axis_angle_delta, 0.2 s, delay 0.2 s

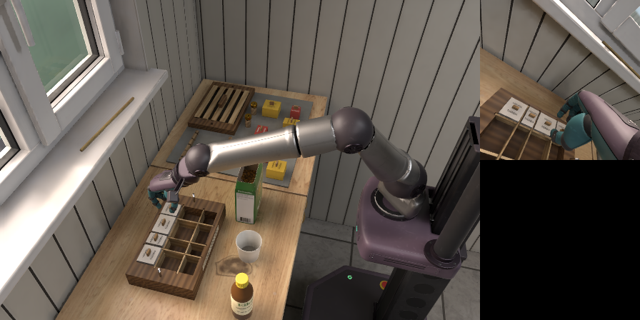R 688 234 169, 2 1 -100, 100 -9 2, 14, tips 15 27 124, 15 68 126, 6 43 74, -10 40 66, -21 39 59. Base. Camera 284 886 1052, 20 -70 -69, -96 -27 -1

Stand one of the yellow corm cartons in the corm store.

position: -4.2 -13.3 0.2; rotation: -0.10 0.30 0.95 2.7; gripper: 1.2; thumb: 0.0 0.1 0.0; index: 0.0 -0.3 0.0; middle: 0.0 0.0 0.1; ring: 0.0 0.0 -0.1; little: -0.1 0.0 0.0
base: 0.0 0.0 0.0
